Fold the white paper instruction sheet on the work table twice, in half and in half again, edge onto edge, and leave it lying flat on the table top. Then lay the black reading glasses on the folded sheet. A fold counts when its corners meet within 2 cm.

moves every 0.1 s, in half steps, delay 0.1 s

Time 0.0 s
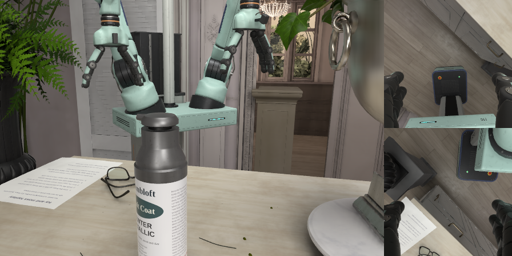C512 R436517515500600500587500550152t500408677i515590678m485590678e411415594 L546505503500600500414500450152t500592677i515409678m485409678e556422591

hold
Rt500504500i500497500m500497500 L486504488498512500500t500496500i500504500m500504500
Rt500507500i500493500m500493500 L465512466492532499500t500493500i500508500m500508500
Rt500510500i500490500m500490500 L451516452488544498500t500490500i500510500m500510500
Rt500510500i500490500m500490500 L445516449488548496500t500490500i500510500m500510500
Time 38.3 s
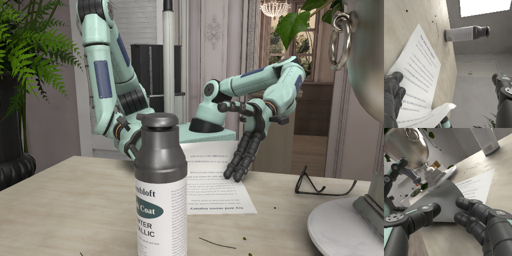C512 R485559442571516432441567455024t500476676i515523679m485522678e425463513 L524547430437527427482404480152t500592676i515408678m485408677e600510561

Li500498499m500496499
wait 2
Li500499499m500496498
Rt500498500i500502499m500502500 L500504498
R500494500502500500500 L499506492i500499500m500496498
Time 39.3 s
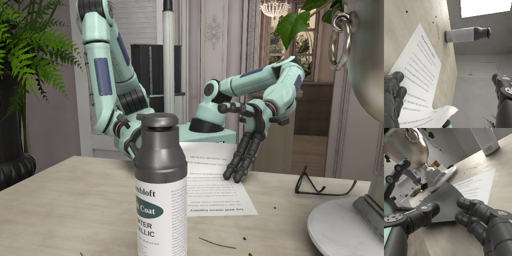C512 R485557442571518432441568456030t500473677i515525678m485525678e424461516 L523548427438527427482404479152t500592676i515410678m485410678e597510559

R502492500506502503500t500498500i500502500m500502500 L496504477498496500500
R504494501506502501500t500496500i500505500m500505500 L496504477500496500500
R502496500506502501500t500498500i500502500m500502500 L494504477500496500500
R502498498t500495500i500505500m500505500 L494504477498496500500
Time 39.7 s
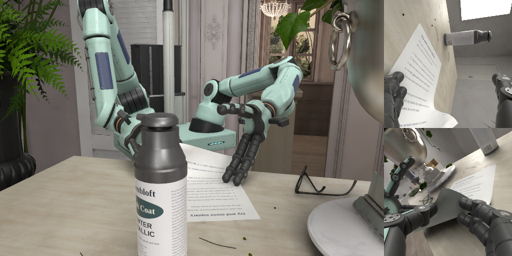C512 R486556442570521432440569459039t500469677i515530678m485530678e424458520 L522548423439527425483404479152t500592676i515409678m485409678e593510556

R500498498504500503500t500498500i500502500m500502500 L496504477498496500500
R500500498504500501500t500496500i500505500m500505500 L495506479
R501502496504502501500t500498500i500502500m500502500 L495504481500496500500
R499504496t500495500i500505500m500505500 L495504483
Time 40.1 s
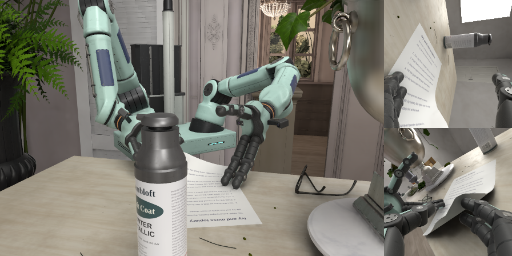C512 R486556442569524432439569462047t500465677i515534678m485534678e424457521 L521548419441527424483404479152t500592676i515410678m485410678e590510554

R499502496t500493500i500507500m500507500 L497504483498496500500i500498499
R498502498 Lm500496497
Rt500496500 L499504496
hold
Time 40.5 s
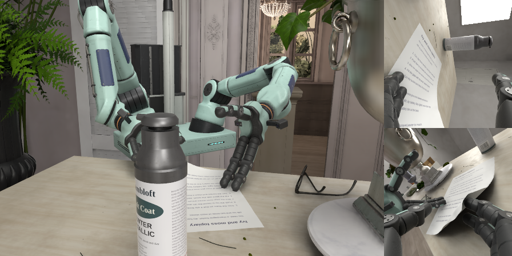C512 R486556441569524432439569462060t500458677i515540678m485540678e424458520 L520548416443527423483404478152t500592677i515410678m485410678e588511552

hold
Lm500496499
Rt500501500
R500500500498502500500
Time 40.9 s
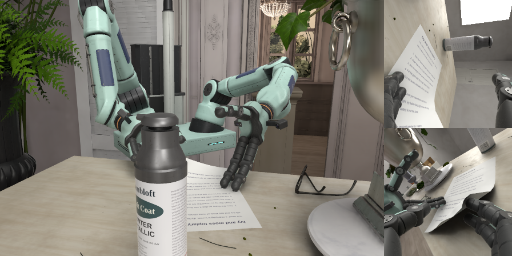C512 R486556441569524432439569462061t500457677i515541678m485541678e424458520 L520548416443527423483404478152t500592677i515409678m485409677e588511552

R500502502496506499500t500507499i500495500m500495500 Lm500496499
R500504502494510501500t500502500i500498500m500499500
R500504502492510501500t500504500i500496500m500496500
R498504502492510501500t500504500i500495500m500495500
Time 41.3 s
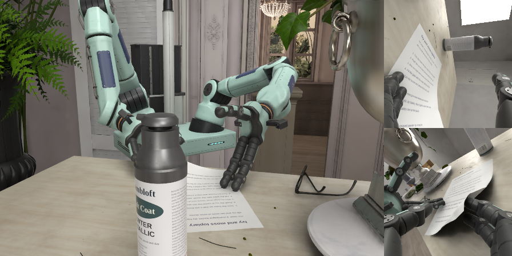C512 R486556441565522428436568463055t500461676i515538678m485539678e425458519 L520548416443527423483404478152t500592677i515409678m485409678e588511552

R496506501494508501500t500505500i500495500
R498504500493508503500t500505500i500493500m500493500
R498504498493508503500t500505500
R498504498494508501500t500507500i500493500m500493500
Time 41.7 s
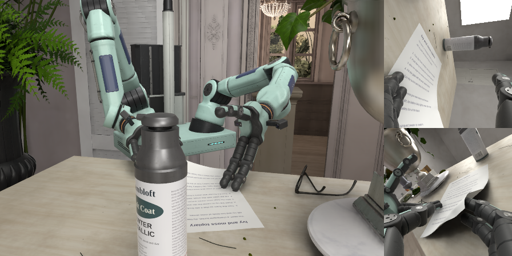C512 R485557441561519423433565464043t500467676i515532678m485532678e427460517 L520548416443527423483404479152t500592677i515409678m485410678e588511552

R496504497494508501500t500505500
R496502497494508501500t500506500i500493500m500493500
R498502498496506501500
R498502498498504502500t500504500i500495500m500495500
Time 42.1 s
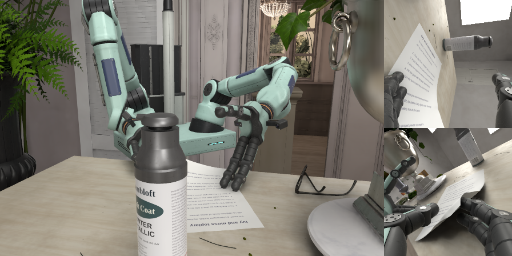C512 R484558441556516419430563465027t500475676i515524678m485524678e428461515 L520548416443527423483404479152t500592677i515409678m485410678e588511552

Rt500504500i500495500m500495500
R500500500t500503499i500498499m500498499
Rt500510497i500492498m500493498
Rt500500501i500499500m500499500
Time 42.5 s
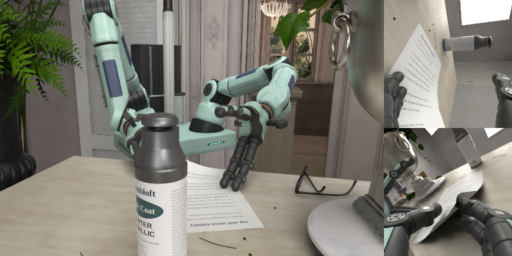C512 R484558441555516418430562465017t500480675i515519677m485519677e429461515 L520548416443527423483404479152t500592677i515409678m485410678e588511552

Rt500502501i500497501m500497501
Rt500501502i500498501m500498501
Rt500504501i500496501m500496501
Rt500504500i500495500m500495500
Rt500505500i500495500m500495500
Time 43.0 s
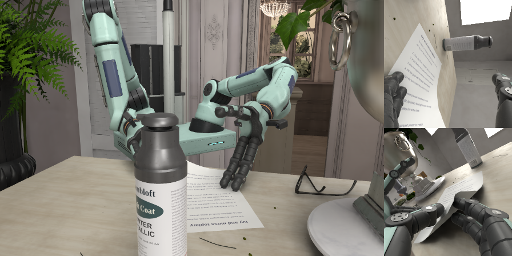C512 R484558441555516418430562465010t500484677i515515678m485516678e429461515 L520548416443527423483404479152t500592677i515409678m485410678e588511552

Rt500506500i500494500m500495500
Rt500505500i500495500m500495500
Rt500506500i500494500m500495500 Lm500495498
Rt500506500i500494500m500495500 Li500499499
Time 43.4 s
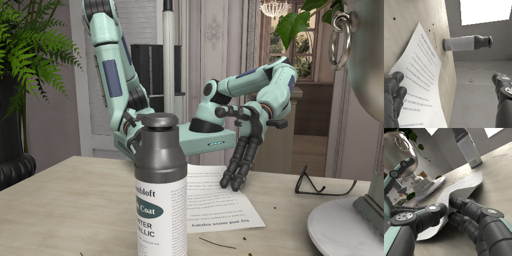C512 R484558441555516418430562465000t500490677i515509679m485509678e429461515 L520548416443527423483404479152t500592677i515409678m485410678e588511552

Rt500506500i500494500m500495500
Rt500505498i500496498m500497499
Rt500509496i500492497m500494498
Rt500512494i500490495m500491496 Li500499500
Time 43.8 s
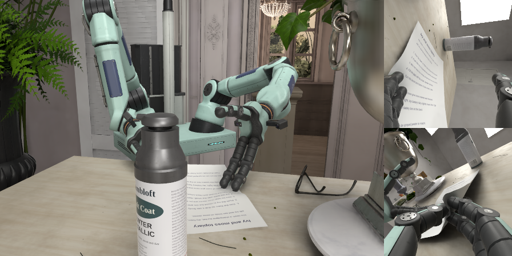C512 R484558441555516418430562465000t500492678i515507679m485507679e429461515 L520548416443527423483404479152t500592677i515409677m485410678e588511552

Ri500490496
hold
Rt500511495
Li500499500
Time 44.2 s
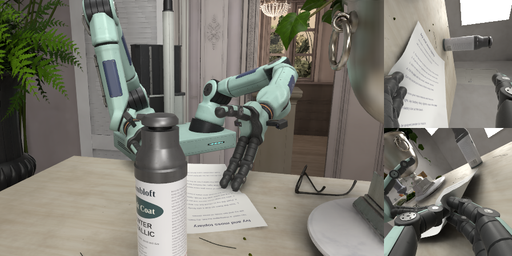C512 R484558441555516418430562465000t500492678i515506679m485507679e429461515 L520548416443527423483404479152t500592677i515409678m485410678e588511552

Lm500495497
hold
hold
L500504500
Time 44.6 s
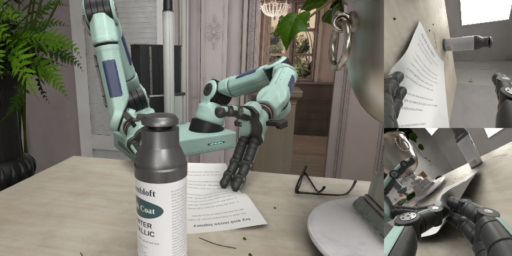C512 R484558441555516418430562465000t500492678i515506679m485507679e429461515 L520548416443527423483404479152t500592677i515410678m485410678e588511552

Lm500495498
R502500500500500502500
R508498501497500520500 L500504498
R518494503495500542500 L498506498502500500500
R523490506496500554500 L498506498504500499500
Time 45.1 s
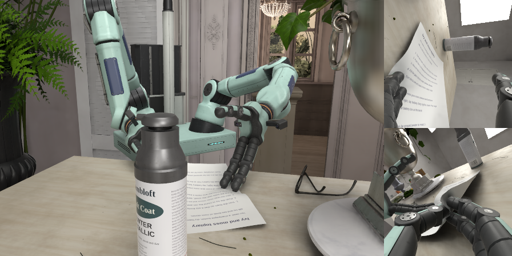C512 R486558441552522418422550464000t500492678i515506679m485507679e430458519 L520548416443528423483404478152t500592677i515410679m485410678e588510552

R525490506495502556500 L497506495m500494498
R523490506496502554500 L497506495502500498500
R524490504496500552500e529470549 L498506498503500496500m500494498
R522490503496500550500 L498506498503500496500i500497499
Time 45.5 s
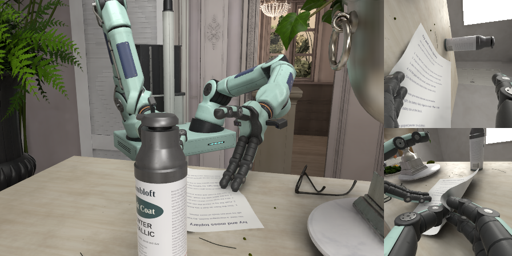C512 R490556442540537416408515463000t500492678i515506679m485507679e435451530 L520548415443530423481405476152t500592677i515411679m485411678e585508551

R522488501496500550500 L498506498504500499500i500497498
R522488501496502550500 L499506496504500499500i500496498m500493497
R522490501496500550500 Lm500492497
R524494502498500550500 L496506497502500498500
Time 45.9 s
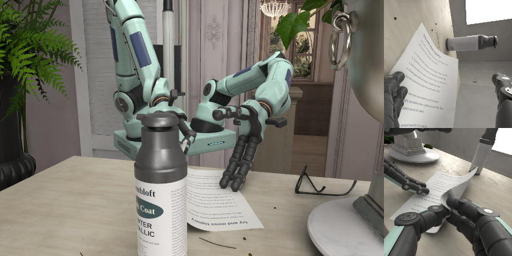C512 R494554443525546415409480463000t500492678i515506679m485507679e443447537 L519548415444533424480406474152t500592677i515410678m485410678e582506551

R524496502500500553500 L498506498502500498500m500492497
R524496502500500553500 L496506497505500497500
R526496502500500555500 L496508497i500496498
R526496502500500555500 L498508498502500498500
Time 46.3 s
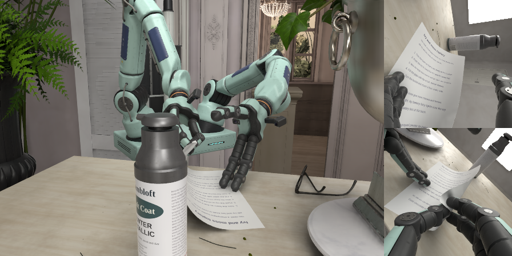C512 R500553443504553415426444462000t500492677i515506679m485507679e460447544 L519548414444536425478407472152t500592677i515410678m485411679e580504550

R520498503499500542500 L498508498502500498500m500492496
R508500501 Li500496499m500491496
R498500498499500506500
Lm500491496
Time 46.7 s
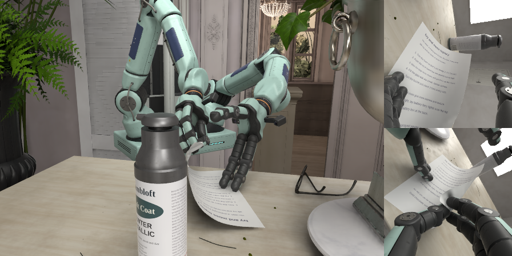C512 R501553444497552415435435462000t500492677i515506679m485507679e470448549 L519548414445537425478407471152t500592677i515410678m485410679e578503550

hold
Lm500491495
R502502498501500506500 Li500496498
R512504500500496526500
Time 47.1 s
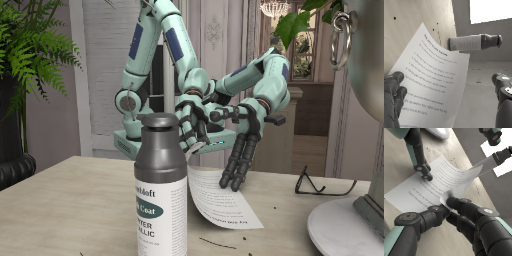C512 R501553444496552415436434462000t500492677i515506679m485507679e471448549 L519548414445537425478407471152t500592677i515410678m485410678e578503550

R522506501501492545500
R526506502502492553500
R524506500503492555500
R524508500504492553500
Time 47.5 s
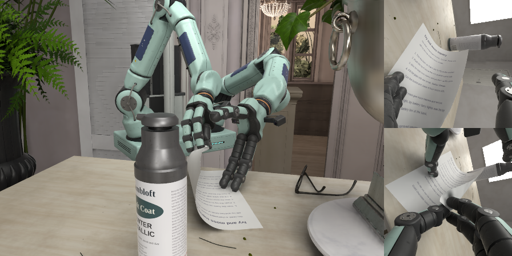C512 R506554444483550415466416458000t500492677i515506679m485507679e486454554 L519548414445537425478407471152t500592677i515410678m485410678e578503550

R526512502504490553500
R526514502508488552500
R526518502510486552500 Lm500491497
R526520502512484551500 Li500495498
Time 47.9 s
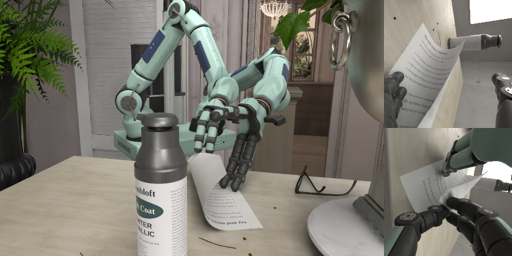C512 R511557444472545415503412452000t500492677i515506679m485507679e496460553 L519548414445537425478407471152t500592677i515410678m485410678e578503550

R526524502515484549500
R524530502516484541500
R522532501515486531500
R512522500511492518500
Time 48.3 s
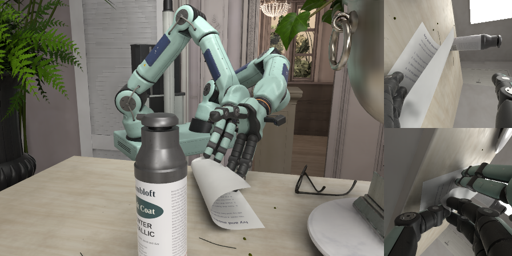C512 R516563445468545417535424446000t500492677i515506679m485507679e501465550 L519548414445537425478407471152t500592677i515409678m485410679e578503550

hold
Lm500491495
hold
Li500496498
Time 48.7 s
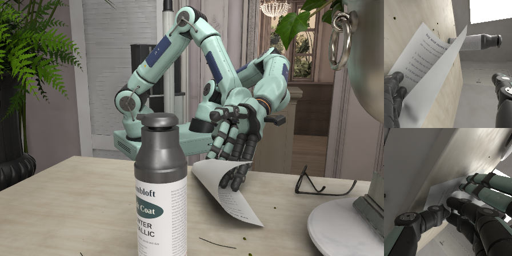C512 R516564445468546417537426444000t500492677i515506679m485507679e502466549 L519548414445537425478407471152t500592677i515409678m485409678e578503550

hold
Lm500491496
hold
Li500496499
R502500500500498500500
R506506499504496501500
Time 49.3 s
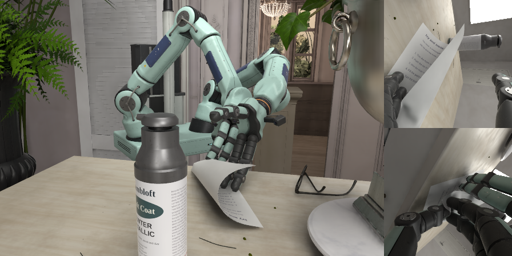C512 R516563445468546417537426444000t500492677i515506679m485507679e501466549 L519548414445537425478407471152t500592677i515409678m485409678e578503550

R508512499508496503500
R508514499510496504500 Lm500491497
R508514501510496504500 Li500496498
R504512501
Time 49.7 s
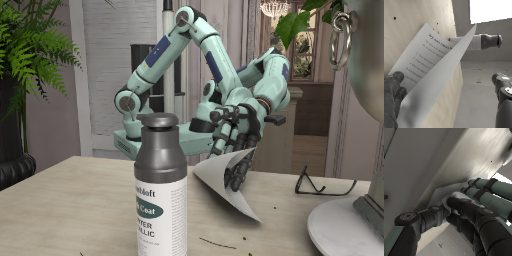C512 R518566445469549419540429442000t500492677i515506679m485507679e500466547 L519548414445537425478407471152t500592677i515409679m485409678e578503550

R500512498 L502508498
L509502497
L519494497
L533490495500500500500
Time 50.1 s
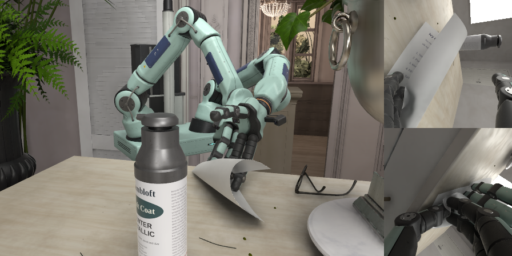C512 R518567445469550419541430441000t500493677i515506679m485507679e501466546 L520547414444537425478407471152t500592677i515407677m485406678e578502550

L543486495i500501500m500495496
L541476494498506502500i500503501m500499498
L533462495495512505500m500503501
L519446495491518509500m500506503
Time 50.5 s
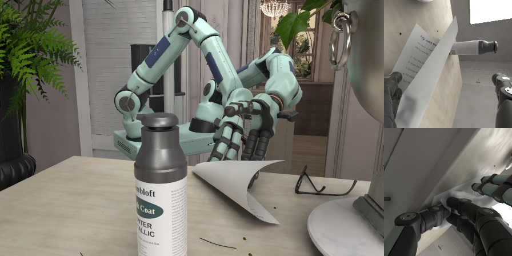C512 R518567445469550419541431441000t500493677i515506679m485507679e501466546 L528542413441535427478406473152t500592676i515408677m485403675e580504550

L505434493488524510500m500506503
L481446489491520509500m500505502
L456466481495512507500
L433482475m500502501
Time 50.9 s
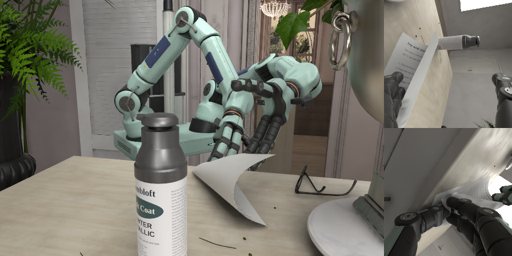C512 R518567445469550419541431441000t500493677i515506679m485507679e501466546 L525531411430527434481404481152t500592677i515409678m485408677e574510545

L429490473m500502501
L454496483
L483498493m500502501
hold
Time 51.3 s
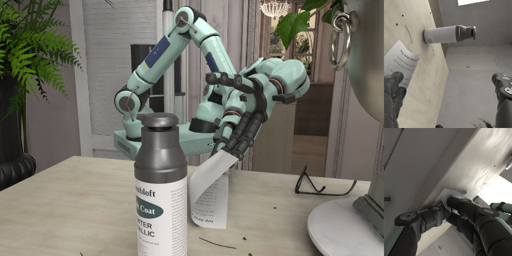C512 R518567445469550419541430441000t500493677i515506679m485507679e501466546 L515530407429526434481404481152t500592677i515409678m485409678e566512541

L500500500498500500500
hold
hold
hold
